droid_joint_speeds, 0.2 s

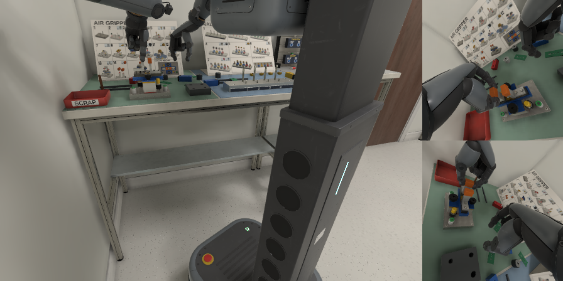R joints 91 61 -96 111 -117 43 -123, 509 -30 986, 0 0 -100, 88 48 1, 21, tips 17 21 124, 26 72 125, 6 44 75, -13 40 67. L joints 52 69 -68 131 35 -70 71, 528 129 996, 1 7 -100, -99 17 0, 8, tips 16 -30 123, 25 -64 124, 6 -45 63, -14 -43 56. Torso joints 710. Base. Camera -278 454 1104, 68 -55 -48, -63 -78 1

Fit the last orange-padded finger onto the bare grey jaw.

[0.00, 0.00, 0.00, 0.00, 0.00, 0.00, 0.00, 0.78, 0.000, 0.000, 0.000, 0.000, 0.000, 0.000, 0.000, 0.000, 0.000, 0.000, 0.000, 0.000, -0.02, -0.01, -0.01, -0.01, -0.04, 0.01, 0.01, 1.00, 0.000, 0.000, 0.000, 0.000, 0.000, 0.000, 0.000, 0.000, 0.000, 0.000, 0.000, 0.000, 0.000, 0.000, 0.000, 0.00]
